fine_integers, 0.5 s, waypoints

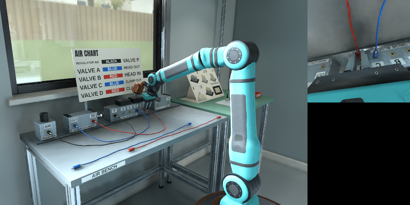R 739 -62 58, 40 -3 -92, 7 100 0, 13. Camera -278 1014 483, 64 -73 -25, -75 -66 1
73900,-6182,5828,974,27256,-228,1297

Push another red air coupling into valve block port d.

75697,-6329,5910,975,27256,-229,0
